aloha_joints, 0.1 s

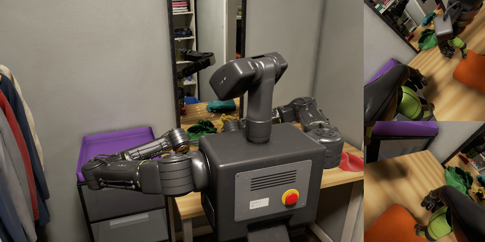R joints 90 29 -107 104 52 -56 70, 508 -43 876, -3 0 -100, 94 34 -3, 39, tips 15 20 124, 21 74 125, 4 75 125, -13 74 122, -28 77 109. L joints 67 48 -72 135 37 -83 68, 426 111 952, 13 -4 -99, -96 25 -14, 40, tips 15 -20 124, 21 -74 125, 4 -74 125, -13 -74 122, -28 -77 109. Torso joints 405. Base. Camera -564 313 1580, 90 -18 -40, -22 -97 -6
[1.167, 0.841, -1.260, 2.363, 0.654, -1.454, 1.178, 0.41, 0.015, -0.020, 0.124, 0.021, -0.074, 0.125, 0.004, -0.074, 0.125, -0.013, -0.074, 0.122, -0.028, -0.077, 0.109, 1.577, 0.513, -1.866, 1.811, 0.906, -0.985, 1.228, 0.41, 0.015, 0.020, 0.124, 0.021, 0.074, 0.125, 0.004, 0.075, 0.125, -0.013, 0.074, 0.122, -0.028, 0.077, 0.109, 0.405, 0.000, 0.000, 0.000]

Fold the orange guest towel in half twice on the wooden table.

[1.160, 0.841, -1.265, 2.362, 0.644, -1.450, 1.179, 0.41, 0.015, -0.020, 0.124, 0.021, -0.075, 0.125, 0.004, -0.075, 0.125, -0.013, -0.074, 0.122, -0.028, -0.077, 0.109, 1.588, 0.580, -1.880, 1.828, 0.934, -0.856, 1.068, 0.35, 0.015, 0.024, 0.124, 0.021, 0.070, 0.125, 0.004, 0.071, 0.125, -0.013, 0.071, 0.122, -0.028, 0.073, 0.109, 0.408, 0.000, 0.000, 0.000]
